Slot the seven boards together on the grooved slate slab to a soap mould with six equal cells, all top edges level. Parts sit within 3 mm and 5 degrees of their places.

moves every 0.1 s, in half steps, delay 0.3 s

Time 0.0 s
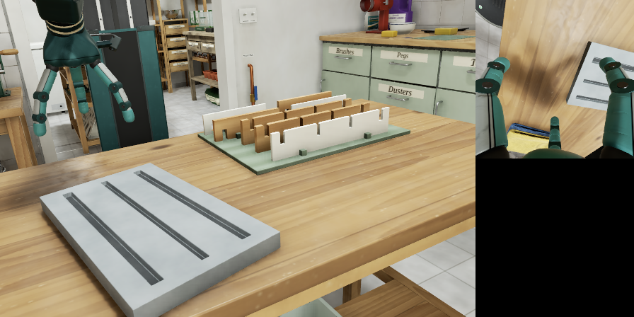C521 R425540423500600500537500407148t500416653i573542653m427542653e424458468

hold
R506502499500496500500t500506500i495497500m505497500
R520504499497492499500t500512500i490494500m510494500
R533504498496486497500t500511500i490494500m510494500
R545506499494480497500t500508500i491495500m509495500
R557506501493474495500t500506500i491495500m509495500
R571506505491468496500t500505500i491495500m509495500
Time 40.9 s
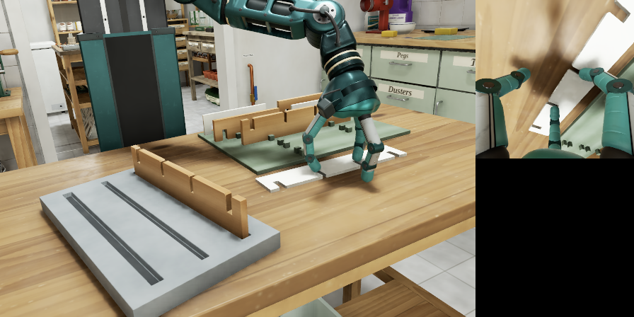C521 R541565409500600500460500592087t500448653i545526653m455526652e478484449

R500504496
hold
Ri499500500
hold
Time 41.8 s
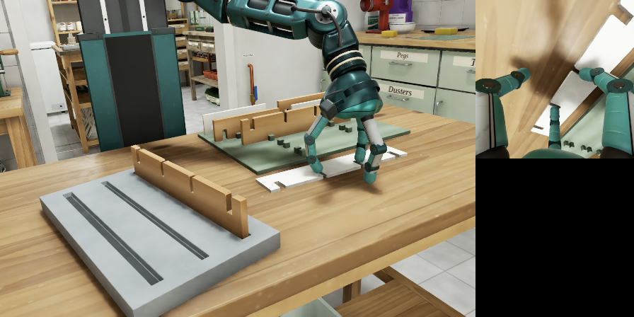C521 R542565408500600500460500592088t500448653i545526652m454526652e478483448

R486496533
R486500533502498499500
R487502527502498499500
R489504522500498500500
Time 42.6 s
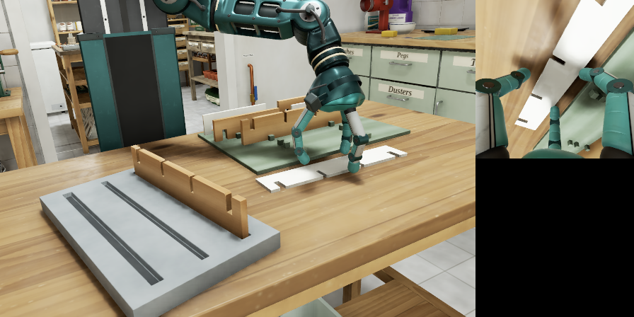C521 R537565418501600500458500591087t500448653i545526652m455526653e469488455

hold
R501502502
R499504503
R499504503
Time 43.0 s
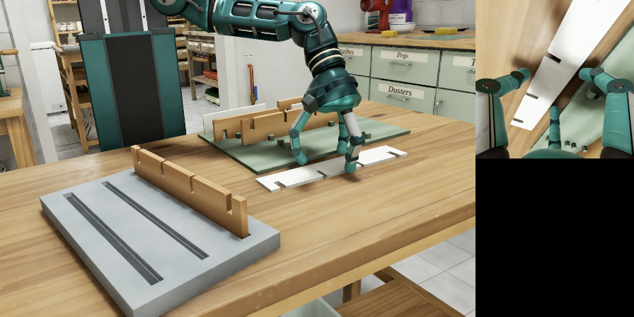C521 R537565419501600500457500590087t500448653i545526652m455526653e469489455

R499504503
hold
R500502500
hold
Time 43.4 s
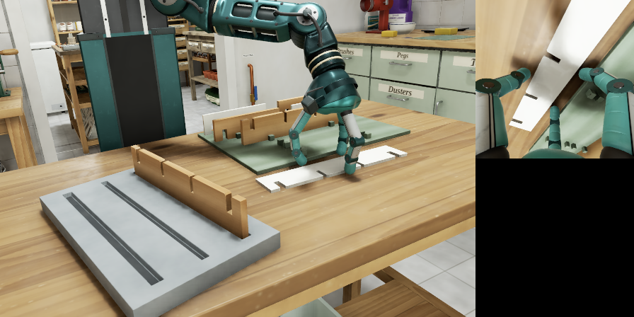C521 R537566420501600500457500590087t500448653i545526652m455526653e469489455

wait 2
R500502500
R500504500
hold
R500504500
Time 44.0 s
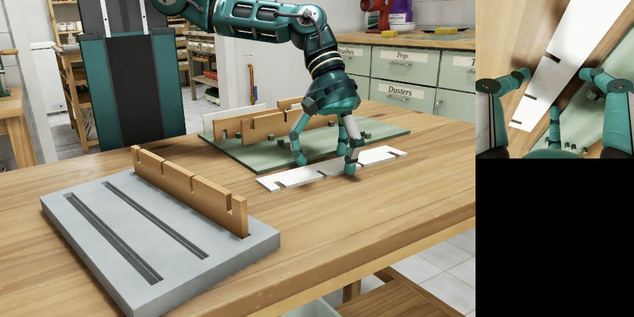C521 R537566420501600500457500590087t500448653i545526652m455526653e469489455

hold
R500500500
hold
hold
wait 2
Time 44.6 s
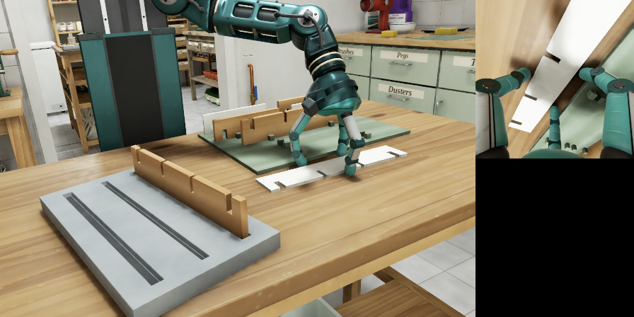C521 R537567420501600500457500590087t500448653i545526652m455526652e469488455

hold
Rt500503500i498499500m502499500
Rt500505500i496497500m504498500
Rt500505500m504498500
Rt500505500i496497500m504497500
Rt500505500i496498500m504497500
Ri496498500m504497500
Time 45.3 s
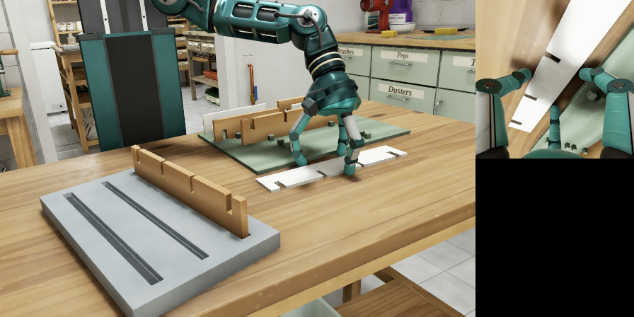C521 R537567420501600500457500590082t500452653i543525652m457525652e469488455

Rt500500499i496498500
Rt500503499
Rt500507499i493496499m507496499
hold
Rt500508499i494496499m507496498
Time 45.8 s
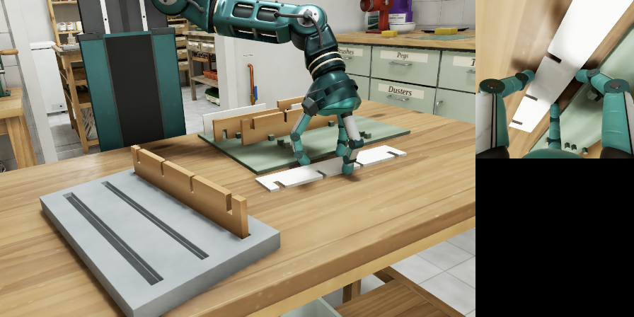C521 R537567420501600500457500590073t500455652i539523652m461522653e469488455

Ri494497499m507496499
R500502500499500503500t500508499
hold
hold
Rt500505499i497498500m504498499
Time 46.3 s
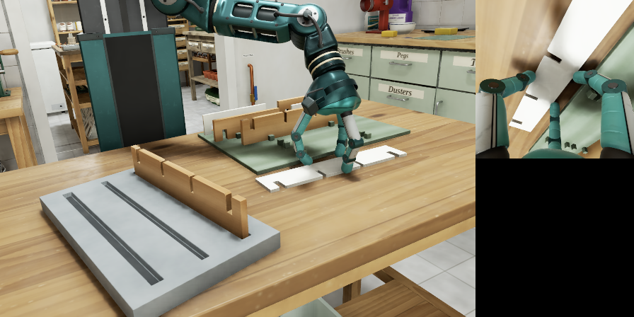C521 R537566420501600500457500590067t500457652i536521652m464521652e469488455

Rt500503500i499499500m502499500
Rt500499500i501500500m499500500
Ri502501500
Rm498501500
